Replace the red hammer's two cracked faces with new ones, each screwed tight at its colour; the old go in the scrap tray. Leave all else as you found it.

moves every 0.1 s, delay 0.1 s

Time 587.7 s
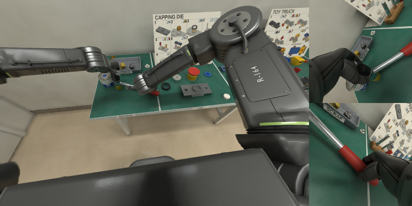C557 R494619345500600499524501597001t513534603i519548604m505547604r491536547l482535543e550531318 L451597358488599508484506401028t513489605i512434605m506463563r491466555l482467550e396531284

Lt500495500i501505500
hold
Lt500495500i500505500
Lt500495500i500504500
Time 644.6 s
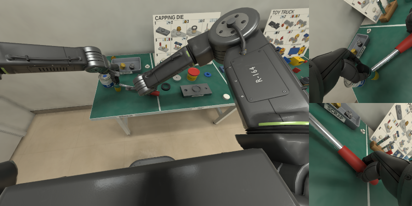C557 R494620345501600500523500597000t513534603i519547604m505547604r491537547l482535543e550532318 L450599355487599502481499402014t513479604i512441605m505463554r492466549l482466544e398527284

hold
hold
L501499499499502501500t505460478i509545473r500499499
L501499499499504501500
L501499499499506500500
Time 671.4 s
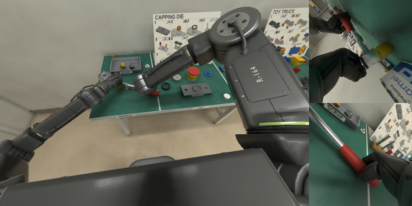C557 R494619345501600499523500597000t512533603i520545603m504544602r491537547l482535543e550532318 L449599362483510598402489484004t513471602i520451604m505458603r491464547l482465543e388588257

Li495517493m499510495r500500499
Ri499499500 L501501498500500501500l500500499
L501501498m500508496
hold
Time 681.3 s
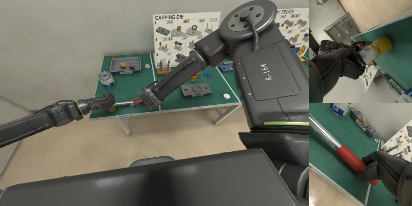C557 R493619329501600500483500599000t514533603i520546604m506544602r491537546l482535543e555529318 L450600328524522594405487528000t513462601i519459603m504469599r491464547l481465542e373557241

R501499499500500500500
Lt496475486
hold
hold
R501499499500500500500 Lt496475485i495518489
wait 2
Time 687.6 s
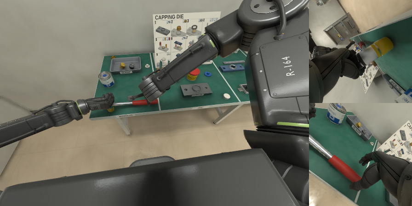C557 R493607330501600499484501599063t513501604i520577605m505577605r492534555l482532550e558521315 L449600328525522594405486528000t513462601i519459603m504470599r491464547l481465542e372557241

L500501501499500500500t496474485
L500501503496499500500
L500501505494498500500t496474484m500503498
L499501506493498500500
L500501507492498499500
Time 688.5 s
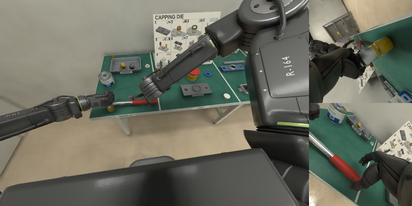C557 R493608330501600500484501599063t513501604i520577605m505577605r492534555l482532550e558521315 L449601330522533592404491527000t513462601i519459603m504470600r491464547l481465542e373552246

L500501508491497500500
L499501508491497500500
L499501507491496500500m500503498
L499501507491496500500
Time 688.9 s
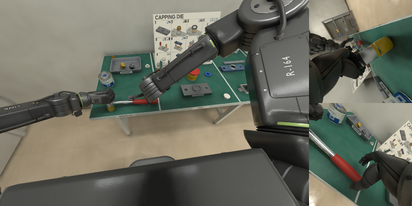C557 R493607330501600500484501599063t513501604i520577605m505577605r492534555l482532550e558521315 L449602333520542588403494525000t513462601i519459603m504470600r491464547l481465542e374547250

L499501507490496501500
L499501507490496501500m499505497
L499501507491496501500
L499502507491496501500
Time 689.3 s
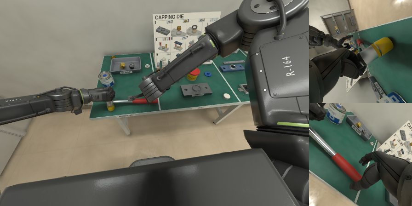C557 R493607330501600500484501599063t513501604i520577605m505577605r492534555l482532550e558521315 L448603335517551584402496522000t513462601i519459603m504470599r491464547l481465542e376542255

L499502506491496501500m499504497
L499502506491496501500i495518489
L499502506491496501500t497474485i496516491m499507494
L499503506491495502500
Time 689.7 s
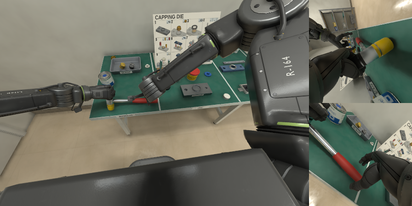C557 R493607330501600500484501599063t513501604i520577605m505577605r492534555l482532550e558521315 L447604337513559579402497518000t513462602i519460603m504470600r491464547l481465542e378536260

L499503506491496502500
L499503506490496502500
L499503506490496502500
L499503505491496502500
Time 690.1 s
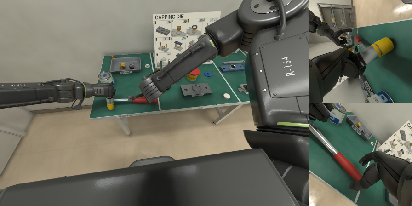C557 R493607329501600500484501599063t513501604i520577605m505577605r492534555l482532550e558521315 L447605339509567573401498514000t513462602i519459603m504470599r491464547l481465542e382531264

L499504505491496502500
L499504505491496502500
L499504505490496502500
L499504505490496502500
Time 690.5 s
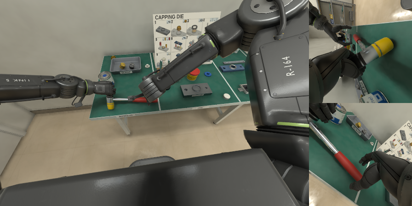C557 R493607329501600500484501599063t513501604i520577605m505577605r492534555l482532550e558521315 L446607340505575566401497510000t513462602i519459603m504470599r491464547l481465542e385528268

L500504505491496502500i495517490
L500504504491497503500
L500505504491497503500
L500505504491497503500i495515491m499506496
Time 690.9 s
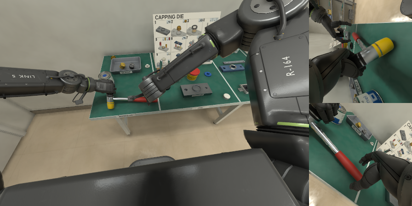C557 R493607329501600500484501599063t513501604i520577605m505577605r492534555l482532550e558521315 L445609342501581558400496506000t511460601i519461602m504471598r491464547l481465542e388527272

L500505504491497502500e508501512
L500505504490498502500
L500506504490498502500
L500506504490498502500e508504512
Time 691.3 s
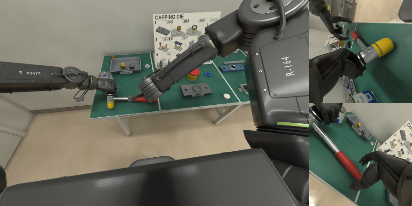C557 R493608329501600500484501599063t513501604i520577605m505577605r492534555l482532550e558521315 L445611343498587549400495504000t511460601i519462602m504471599r491464547l481465542e390526275

L500506504490499502500
L500506504490499502500
L500506504491499502500e508506512
L500506503491499502500
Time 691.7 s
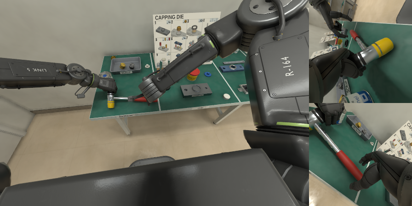C557 R493608329501600499484501599063t513501604i520577605m505577605r492534555l482532550e558521315 L445614344496592539400494503000t511460601i519462602m504471599r491464547l481465542e392528279

L500505503491499502500
L500505502491499502500e507508510
L501505502492499502500
L501504502492499502500t499476486
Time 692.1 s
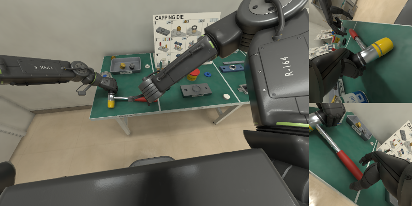C557 R493608329501600499484501599063t513501604i520577605m505577605r492534555l482532550e558521315 L444616345494596529400493503000t511460601i519462602m504471599r491464547l481465542e395530282

L500504502492499502500e506509509
L501503501
hold
hold
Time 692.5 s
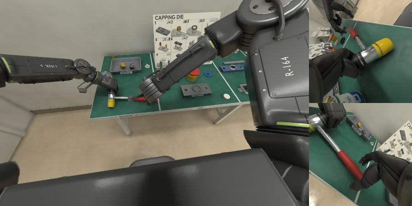C557 R493608329501600500484501599063t513501604i520577605m505577605r492534555l482532550e558521315 L444617346493598520400493502000t511460601i519462602m504471599r491464547l481465542e396533284

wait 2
Lt499486493i497508496m499504497
L501499500499500500500t500499500i500501500m500501500
Lt500501500i500499500m500499500e500506501
L500499500498501500500t499501499i499499499m500498500
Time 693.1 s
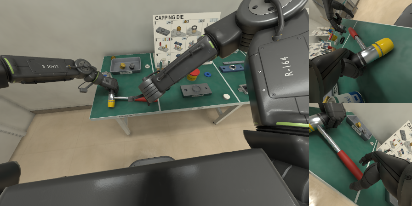C557 R493608329501600499484501599063t513501604i520577605m505577605r492534555l482532550e558521315 L444618346493598519400493502000t512462602i521460603m504471599r491464547l481465542e396533284

L500499499498501500500t499498499i499502499m500499500e499509501
L501499500498501500500t499499500i499501499m500499501
L501499500498500500500t498505501i500497500m501493502r500500501l500500501e499509501
L501498500498500500500t499513502i500490501m501484504r500500503l500501503
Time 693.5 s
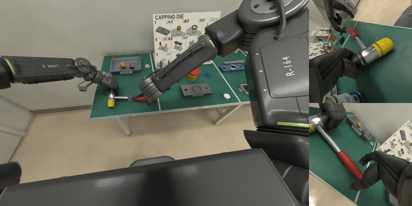C557 R493608329501600500484501599063t513501604i520577605m505577605r492534555l482532550e558521315 L444618346494598517400493503000t513462601i520458603m504471599r491464547l481465542e396535284

L501498500498500500500i500492501r500501503e499509501
L501499499497500500500t498520503i500492501m501482506r500502505l501501504
Lt498515502i499495501m501487504r500501504
L501499499498500499500t500513501i500495501m501490502l500500502
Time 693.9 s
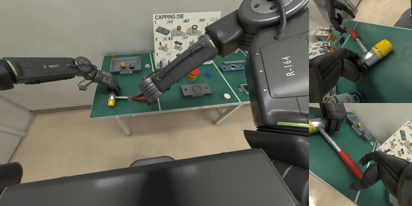C557 R493607329501600500484501599063t513501604i520577605m505577605r492534555l482532550e558521315 L444617346494599514400493503015t512478604i520448604m505453603r492466551l482466546e395537285

L501499499498500499500t501503501i499495501m500491501r500500503l500500501
L501498500498500499500t501496500i500496501m500493501r500500502l500500501
L500498500498500500500i499496500m500494500r500500502l501501502
L500498500498500500500r500500501
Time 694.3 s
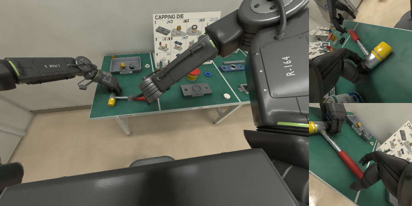C557 R493607329501600500484501599063t513501604i520577605m505577605r492534555l482532550e558521315 L444617346495599512400494503030t512484605i520441606m505441605r492466554l482466548e396538285

L501499500498500500500t500498500i500497500l500500501
L502499500497501499500m500501500l500500501
Lt501500500m500499500
L502499500497500499500
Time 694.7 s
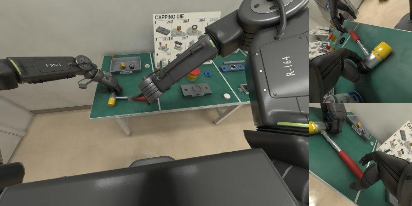C557 R493607329501600500484501599063t513501604i520577605m505577605r492534555l482532550e558521315 L444617346495599509400495504032t512483605i520438606m505439605r492466555l482467550e396538286

Lt500501499i500499499m500498500
L501499499498500500500t500501499i500499500
L501499499498500500500t500502499i500498500m500498500
L501499500498500500500m500498500
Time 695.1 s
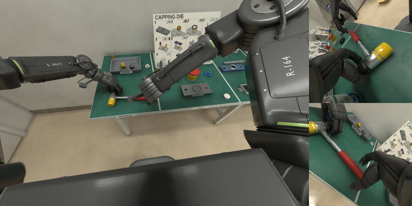C557 R493608329501600499484501599063t513501604i520577605m505577605r492534555l482532550e558521315 L444617346496600507400496504036t513485604i520437605m505437605r492466555l482467550e397539287

L501499500498500499500t500503500i500497500m500497500
L501499500498500499500
L501499500497500499500t500503501i500497500m500497500
hold
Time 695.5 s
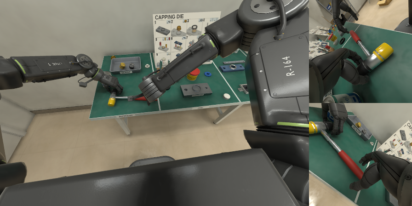C557 R493608329501600499484501599063t513501604i520577605m505577605r492534555l482532550e558521315 L444617347497600504400497504041t513488604i520434605m506434605r492466555l482467550e398540287

L501499500498501500500t500502500i500497500m500497500
L501499499498501500500
Lt500501500
hold
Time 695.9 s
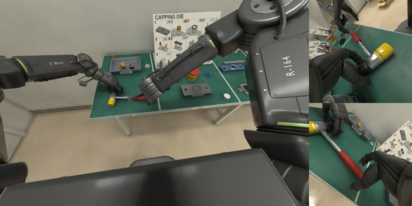C557 R493607329501600499484501599063t513501604i520577605m505577605r492534555l482532550e558521315 L445617347497600502400497505046t513490604i520431605m506431605r492466555l482467550e399540288

L500500499499500500500
hold
hold
L501499499
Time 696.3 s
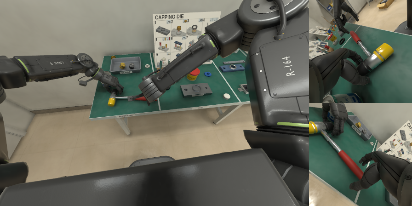C557 R493608329501600499484501599063t513501604i520577605m505577605r492534555l482532550e558521315 L444617347497600500400497505047t513490605i520431605m506431605r492466555l482467550e399541288

hold
R499499500500501500500
R496499503500503500500 L501499499500500501500
R493500505501505501500t500501500i500499500m500499500 L501499499500500503500
R490500508501507501500 L501499499500499504500e501501501
R489500509501508501500t500502500i500498500m500498500 L501499499500499505500
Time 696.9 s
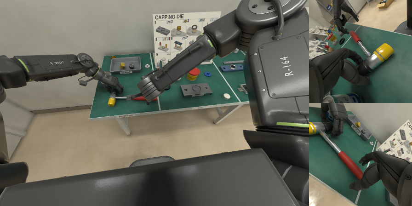C557 R492607330501600499486501599063t513502604i520577605m505577605r492534555l482532550e557521315 L445617347497600500400497505047t513490605i520431605m506431605r492466555l482467550e399540289

R488501510500509501500 L501499499501499505500
R488502510500510501500t500503500i500498500 L501499499501500506500t500499500i500501500m500501500
R489503509500510501500t500502500m500498500 L501499499500500506500
R490506507501509500500t500502500i500498500m500499500 L502499499500500507500t500497500e504499503
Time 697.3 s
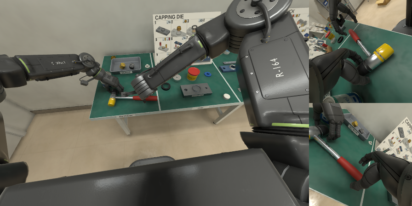C557 R488608333500600500496500600059t513503604i520575605m505576605r492534555l482532550e552523316 L444617347491600501400491504047t513490605i520431605m506431605r492466555l482467550e400540289

R492510506t500507500i500495500m500496500r500500499l500500499 L502499499500499507500t500499500
R494514505t500501500i500499500m500499500r501500500l500501500 L501499499500499506500
R496515503t500506500i500496500m500496500r500500499l500500499 L501498500501499505500t500501500
R499514501t499500500i500499500m500498500r500500501l500500501 L501498500501500505500i500501500m500501500
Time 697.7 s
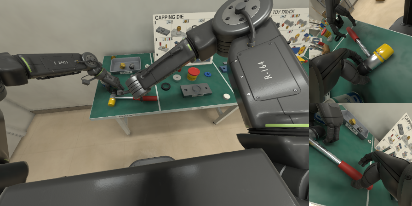C557 R485611336500600500504500600051t513508604i519571605m505573605r492534555l482533550e548526316 L445618346484599500401484504045t513489605i520431605m506432605r492466555l482467550e401539289

R500512500 L502499500500500505500
R501509500t500499500 L501499499
R501506499
hold
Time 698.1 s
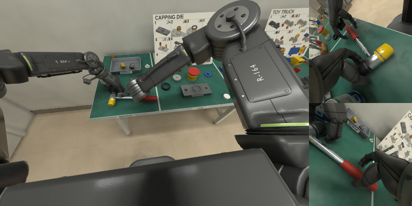C557 R485615336500600500504500600049t512509604i519570605m505571605r492534556l482533551e546529317 L444617347479598501402479504044t513489605i520432605m506432605r492466555l482467550e402537290

L501499499
Rl500500499
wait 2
Rt500505500i500494500m500495500
hold
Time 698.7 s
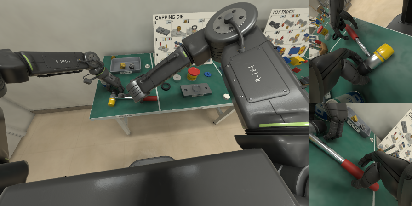C557 R485616336500600500504500600049t513509604i519570605m505571605r492534556l482533550e546530317 L444617347479598500402479504044t513489605i520432605m506433605r492466555l482467550e402537290

Rt500505500m500495500
Rt500504500i500495500m500495500
Rt500504500m500495500
Rt500504500i500496500m500495500
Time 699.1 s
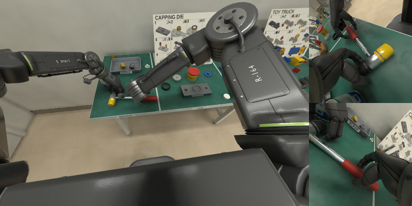C557 R485616336500600500504500600038t513514604i519564605m505565605r492534556l482533550e546530317 L444617347479598500402479504044t513489605i520432605m506433605r492466555l482467550e402537290

Rt500504500i500496500m500495500
Rt500504500i500496500m500495500
Rt500504500i500496500m500495500
Rt500504500i500496500m500495500
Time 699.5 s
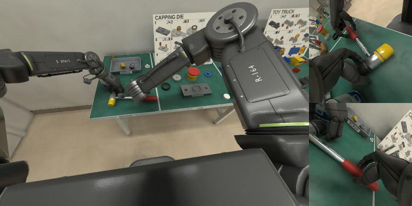C557 R485616336500600500504500600027t513519604i519558605m505558605r492534556l482533550e546530317 L444617347479598500402479504044t513489605i520432605m506433605r492466555l482467550e402537290

Rt500504500i500496500m500501500
Rt500503499i500499500m500498499
Rt500508498i500498499m500496498r500500498l500500499
Rt500507498l500501498
Rt500507499i500496499m500495499r500500497
hold
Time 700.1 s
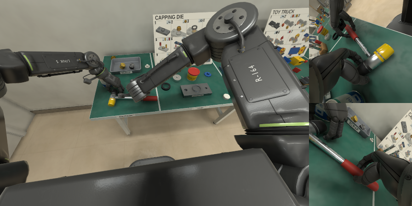C557 R485616336500600501504499600022t513522604i520557605m506557605r492534554l482533548e546530317 L444617347479598500402479504044t513489605i520432605m506433605r492466555l482467550e402537290

Rr500501498l500500499
hold
hold
R501501499
R501502499
R501503499
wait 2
R501503499
Rt501508498
hold
R501503499
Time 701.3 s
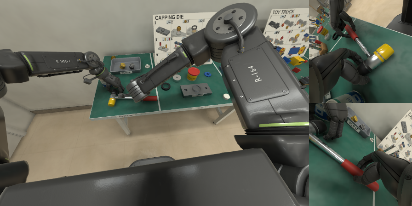C557 R485616337500600501504499600022t513522604i520556605m506556605r492535552l482533547e546530318 L444617347479598501402479504044t513489605i520432605m506433605r492466555l482467550e402537291

hold
hold
R501504499
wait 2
L500500499t500499500
L500501499t500494500i500503500m500503500r500500499l500500499
Lt500498500i500502500m500502500r500500501l501500500
Lt500495500i500505500m500505500r500500501l501500500
L501500500t500495500i500505500m500505500l500500501
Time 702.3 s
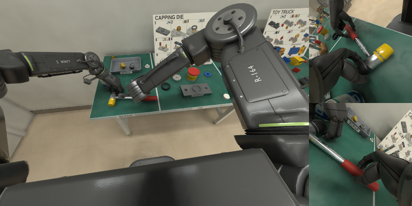C557 R484617337500600501504499600022t513521604i520556605m506556605r492535552l482533547e546530318 L444618347479598501402479504039t513486605i520434606m505435605r492466555l482467550e402537291

Li500505500m500505500
Lt500495500i500506500m500505500
Lt500501500i500506500m500505500r500500499
Li500506500m500505500
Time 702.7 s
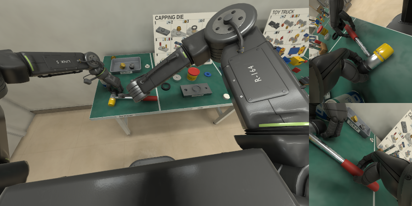C557 R485617337500600501504499600022t513521604i520556605m506556605r492535552l482533547e546530318 L444618347479598501402479504030t513483605i520441606m505441605r492466556l482467551e402537291

Lt500496499i500502499m500501499
Lt501486497i499505498m500503498r500500499l500500498
Lt501478494i499508497m499506497r500500497
Lt502476493i499511497m499509497l501500498
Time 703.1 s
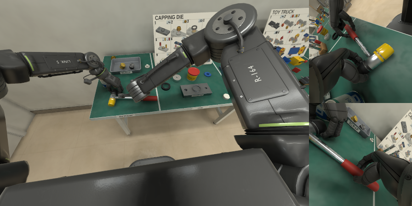C557 R484617337500600501504499600022t513521604i520556605m506556605r492535552l482533547e546530318 L444618347479598501402479504028t513483604i520442605m506442605r492466555l482467550e402537291

Ll501500498
Lt502478494r500500498
Lr500500498l500500498
Lt502474491i498513496m500511496r500500498l500500498
Lt505461482i497520493m500517492r500500498
Rt502508498 Lt506457477i497523491m499520490r500500498l500499498
Lt506456477i497524491m499521490r500499498
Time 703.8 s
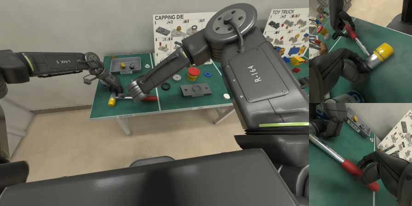C557 R485617337500600501504499600022t513521604i520556605m506556605r492535552l482533547e546530318 L444618347479598501402479504026t513481604i520442605m506443605r492466550l482467546e402537291

Ll500499498
Lr500499499
Lr500499499l500499499
hold
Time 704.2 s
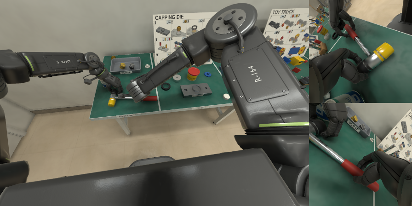C557 R485617337500600501504499600022t513521604i520555605m506556605r492535552l482533547e546530318 L444618347478598501402478503025t513481604i519443605m509444604r492465548l482465543e402537291

hold
L501498499500500498500
L500498499500500496500
L500498499500500495500
L500498499500500494500
L500499499500500493500
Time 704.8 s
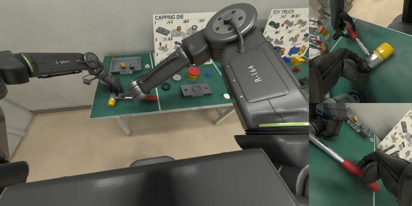C557 R485617337500600501504499600022t513521604i520555605m506556605r492535552l482533547e546530318 L444618347481598500402481503025t513481604i518443605m509443605r492465548l482465543e401538290

L500498499500500493500
L500498499500500493500m496522489r500499499
L501499499500500493500
hold
